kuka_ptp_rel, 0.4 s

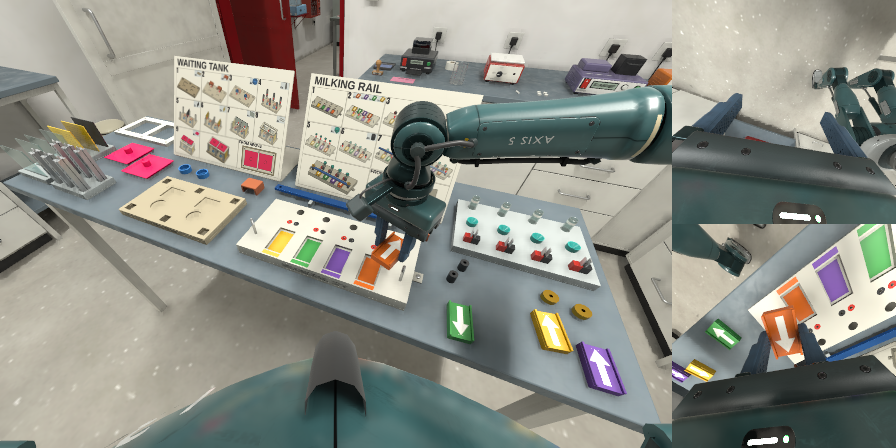R joints 103 33 -104 111 -82 80 -61, 405 -100 118, 0 0 -100, 69 73 0, 39. L joints 94 115 -72 127 -78 108 3, 217 472 206, 0 0 -100, -19 -98 0, 110. Torso joints 404. Base. Head 0 45. Camera 110 0 474, 70 0 -71, 0 -100 0

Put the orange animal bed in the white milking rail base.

R: PTP_REL {A1 -3.11, A2 -5.20, A3 -1.00, A4 -4.58, A5 -2.39, A6 -1.99, A7 -17.81}
R: GRIP(29.4)
